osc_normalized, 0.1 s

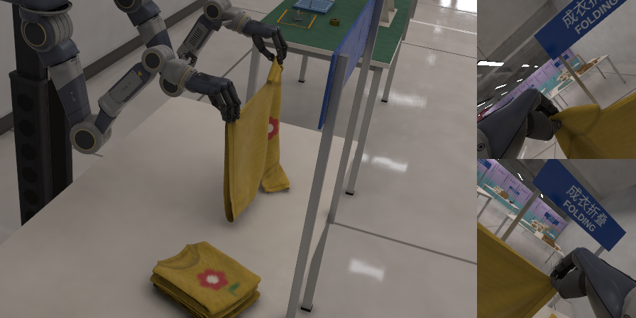R 589 -136 342, 56 0 -83, 83 1 56, 0, tips 15 46 122, 20 56 126, 4 53 125, -13 49 121, -28 51 109. L 587 185 389, 56 0 -83, -83 -1 -56, 0, tips 12 -44 123, 18 -57 126, 3 -52 124, -12 -47 122, -27 -49 109. Base. Camera 1102 -1484 1051, -29 82 -50, 91 39 11

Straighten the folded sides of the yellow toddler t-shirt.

[-0.080, 0.004, -0.076, -0.003, 0.017, 0.000, 1.00, 0.000, 0.000, 0.000, 0.000, 0.000, 0.000, 0.000, 0.000, 0.000, 0.000, 0.000, 0.000, 0.000, 0.000, 0.000, -0.080, 0.000, -0.070, -0.004, 0.020, 0.002, 1.00, 0.000, 0.000, 0.000, 0.000, 0.000, 0.000, 0.000, 0.000, 0.000, 0.000, 0.000, 0.000, 0.000, 0.000, 0.000, 0.000, 0.000, 0.000]
